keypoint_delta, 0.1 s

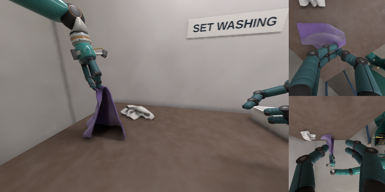R 291 94 222, -82 57 11, -14 0 -99, 43, tips 0 -30 146, 12 29 147, -12 30 147. L -179 57 367, 26 97 -4, 68 -21 -70, 0, tips 0 7 144, 12 -7 145, -12 -6 145. Base. Head 15 15. Camera 290, 0 26 97, 100 0 0

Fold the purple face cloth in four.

R489504499499497507497498498t500500500i500499500m500499500 L511477491512494497510497494t500488494i500509496m500508497 B500500500
